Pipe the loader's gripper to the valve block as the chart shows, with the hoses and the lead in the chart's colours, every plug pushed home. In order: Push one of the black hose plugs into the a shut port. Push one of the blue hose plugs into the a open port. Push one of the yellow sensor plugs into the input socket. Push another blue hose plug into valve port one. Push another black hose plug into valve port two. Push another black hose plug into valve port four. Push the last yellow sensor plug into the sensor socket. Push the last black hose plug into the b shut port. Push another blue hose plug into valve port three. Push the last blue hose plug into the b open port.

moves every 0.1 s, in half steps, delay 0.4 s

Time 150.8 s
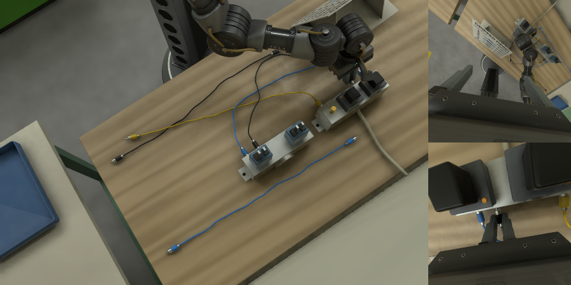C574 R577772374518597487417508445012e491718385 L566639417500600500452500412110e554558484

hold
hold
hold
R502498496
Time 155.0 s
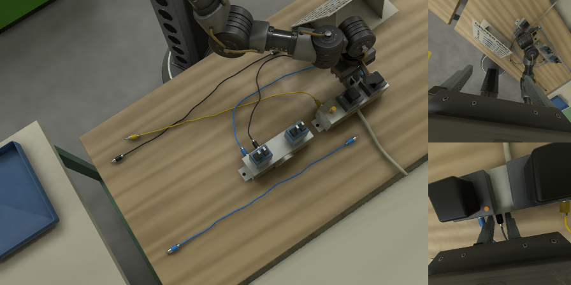C574 R578772372519597487417509445024e492717384 L567639417500600500452500412110e554558484

R495476506
R496482503
R499492502
hold
hold
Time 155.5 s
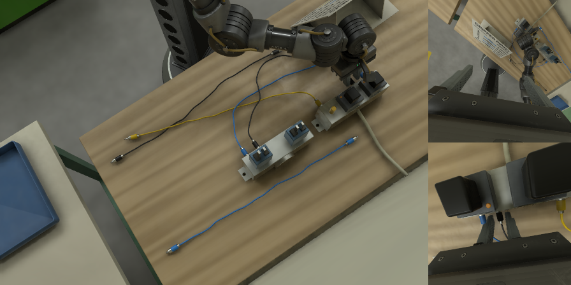C574 R578769373519597487417509445024e492718386 L567639417500600500452500412110e554558484

R488500496504494502500
R477498493504490504500
R463498488504484506500
R456496485504478506506
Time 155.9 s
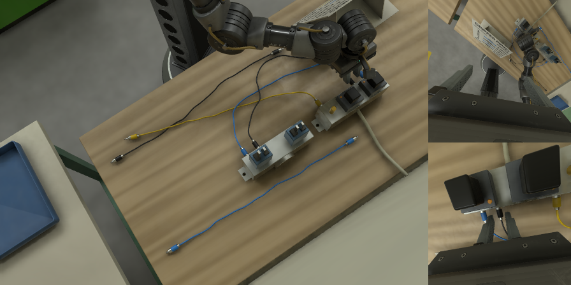C574 R577767373519597487417509445024e492718387 L567639417500600500452500412110e554558484

R452498485500474504500
R453500487497474501500
R470500494497484501500
Re485506508
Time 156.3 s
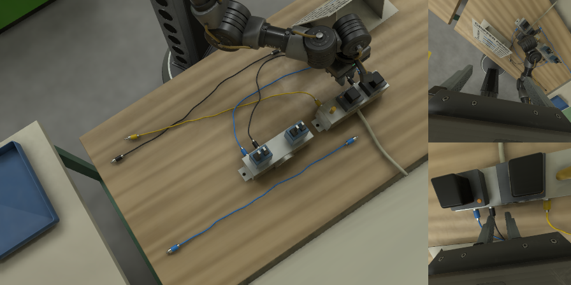C574 R572767372517598491422508438024e490720390 L567639417500600500452500412110e554558484

hold
Re484506501
hold
Re486506502
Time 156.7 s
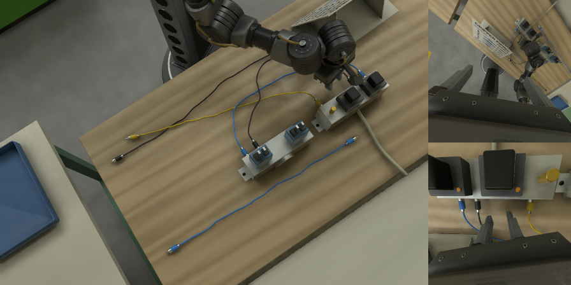C574 R564766369517598493432506427030e485723395 L566639417500600500452500412110e554558484

hold
hold
hold
Re495502493
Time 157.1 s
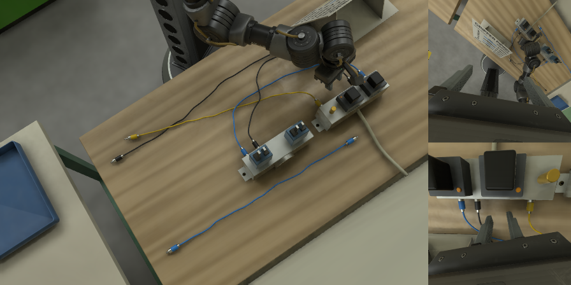C574 R564766369516598493432506427030e482724395 L567639417500600500452500412110e554558484

hold
hold
R494500499498496499516e499498493
R479500498495486497500
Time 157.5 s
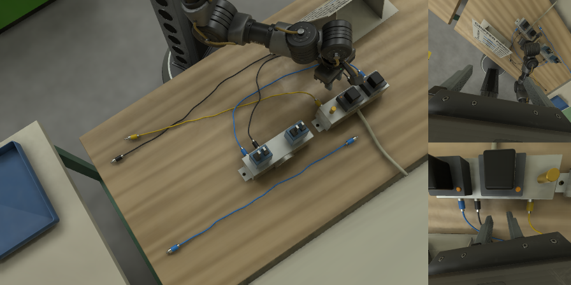C574 R564766369516598493432506427030e482724395 L567639417500600500452500412110e554558484

R465502498494476495500
R460502500492470494500
R460502504492470494500
R462504508493470496500
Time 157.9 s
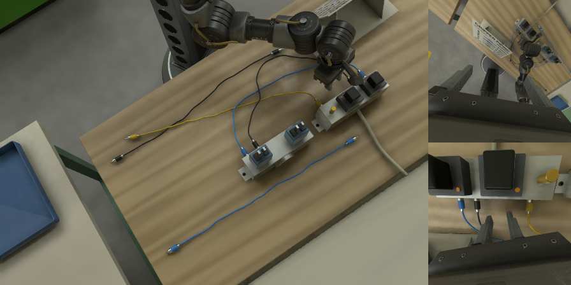C574 R562766369518598492435506424037e480724394 L567639417500600500452500412110e554558484

R466504510492470498500
R469502513492470498500
R468502515492470498500
R469500518493470496500
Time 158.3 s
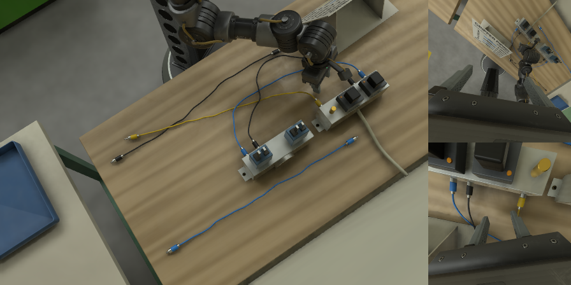C574 R555767370523597492451504413046e471727397 L566639417500600500452500412110e554558484

R468500520493470496500
R467500521492470498500
R467502521494470499500
R467504526495470497500
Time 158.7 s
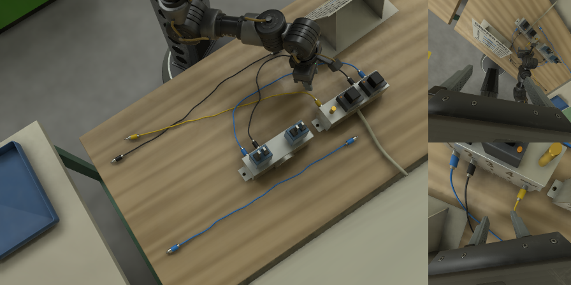C574 R547767373527596492474499403046e461729402 L567639417500600500452500412110e554558484

R466506532496470498500
R464506536498470499500
R462504539500470500500
R459506546501468503500
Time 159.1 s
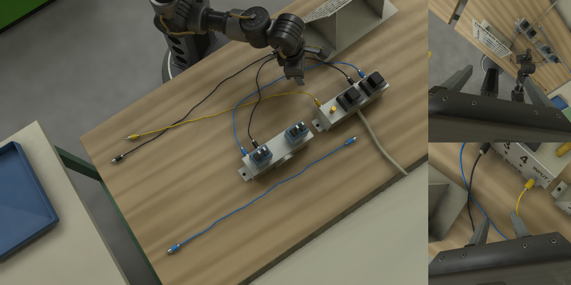C574 R541767377530595493493495400046e455730407 L566639417500600500452500412110e554558484

R456508552502468505500
R454508555504470511500e472492533
R456508556504474511500e465496507
R465510552504478511500
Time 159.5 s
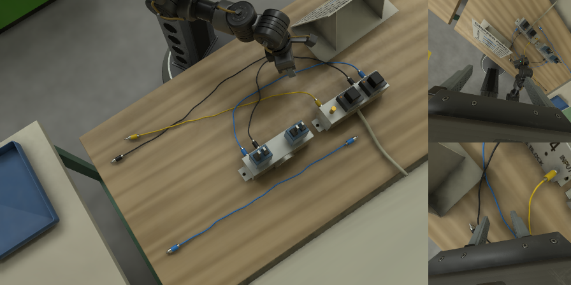C574 R534769385531595499515494401046e449729419 L566639417500600500452500412110e554558484

R475512546502486510500
R489514535501492507500
R498516526502496505500
R504510515501498503500
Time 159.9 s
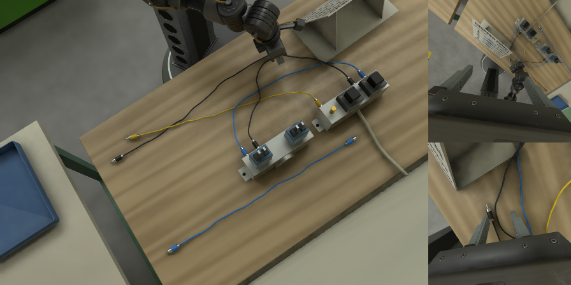C574 R524771398524597507538498407046e441727427 L566639417500600500452500412110e554558484

hold
hold
hold
hold
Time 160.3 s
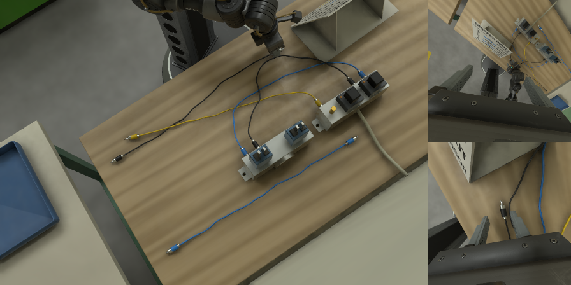C574 R522773403519598509541500409046e439728424 L566639417500600500452500412110e554558484

R500504500
R500508500
R499512502
R499512502
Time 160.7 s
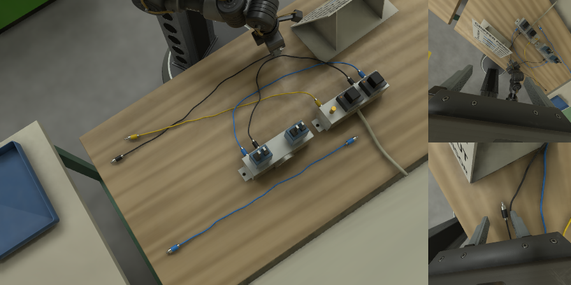C574 R523773404519598508541500409046e439728423 L566639417500600500452500412110e554558484

R499510502
R501510503
R501508503
R500506500
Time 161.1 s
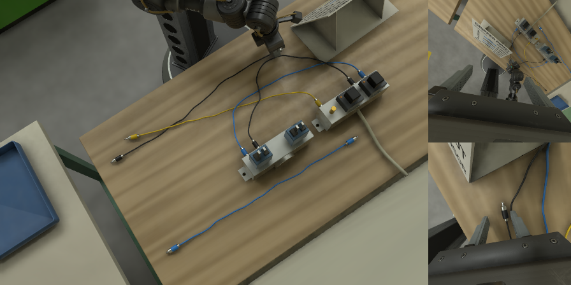C574 R523775404519598509541500409046e439728424 L567639417500600500452500412110e554558484

hold
hold
hold
R500500500500500500494
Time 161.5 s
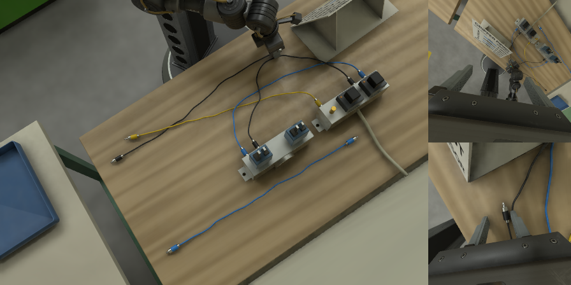C574 R523777404519598508541500409046e438728423 L566639417500600500452500412110e554558484

hold
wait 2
R500498500500500500494
hold
hold
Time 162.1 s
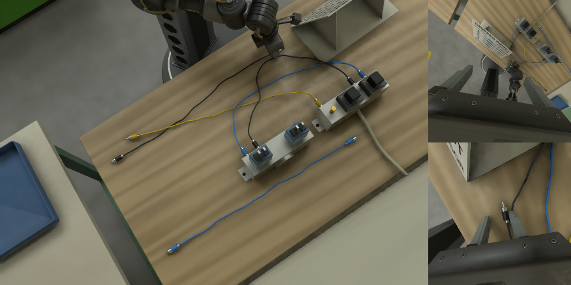C574 R523777404519598509541500409040e438728424 L566639417500600500452500412110e554558484

hold
R500500500500500500494
hold
hold
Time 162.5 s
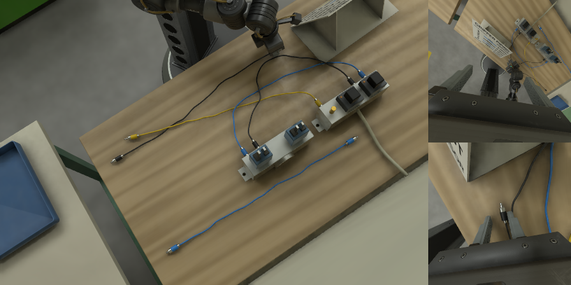C574 R523777404519598509541500409034e438728424 L566639417500600500452500412110e554558484

hold
R499500502500500500495
hold
R500500500500500500496
hold
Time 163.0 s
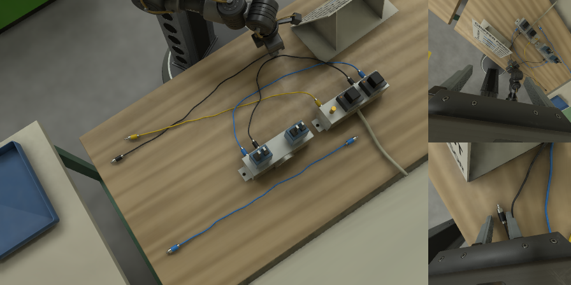C574 R523777404519598509541500409028e438728424 L567639417500600500452500412110e554558484

hold
hold
R500502500500498500500
R500504500500494500500
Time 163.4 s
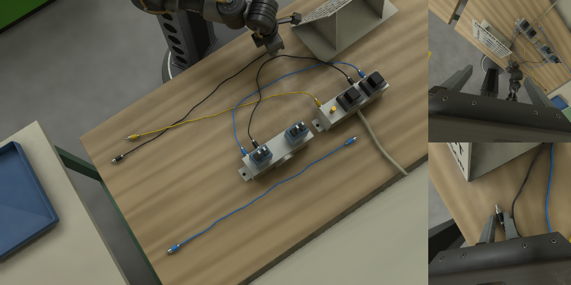C574 R523777404519598509541500409019e438728424 L566639417500600500452500412110e554558484

R499504502500494500500
R501504503500494500500
R502504501500494500500
hold
hold
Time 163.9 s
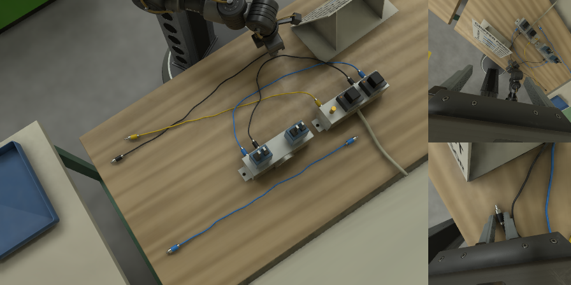C574 R523778404519598509543500410019e439727424 L566639417500600500452500412110e554558484

hold
R500500500500500500481
hold
hold
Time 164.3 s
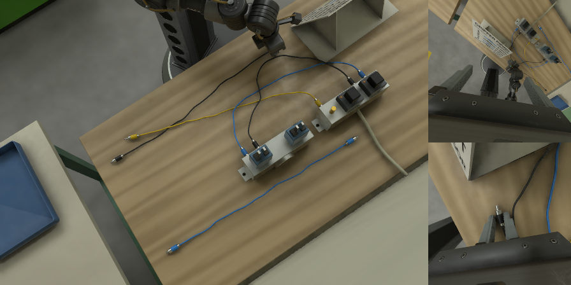C574 R523778404519598510546500411019e440727425 L567639417500600500452500412110e554558484

hold
hold
hold
hold
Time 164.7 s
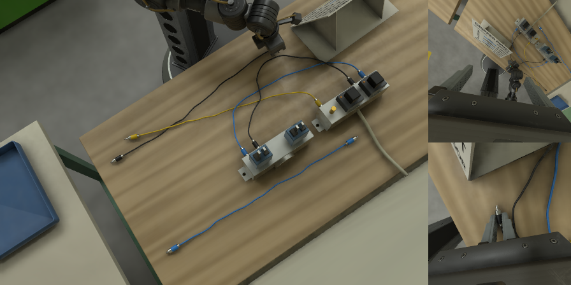C574 R523778404519598510546500411012e440727425 L566639417500600500452500412110e554558484

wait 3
R499490497
R498480495500502500500
R500472491500506500500
R505468485500510500500
R512468477500516500500
R519470467499522502500
R530474459499528502500
